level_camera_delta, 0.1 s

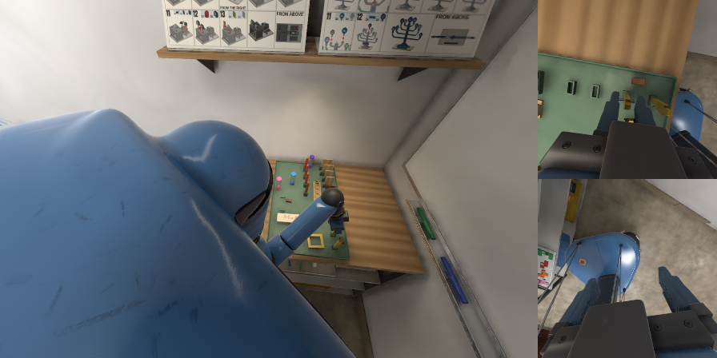R 278 741 -165, 0 100 0, 50 0 -87, 94. L 295 723 335, 34 94 -4, -11 0 -99, 26. Base. Head 60 50. Camera 1588, 0 77 64, 100 0 0

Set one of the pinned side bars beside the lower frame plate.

R500500500 L499500500500500500474 B500500500
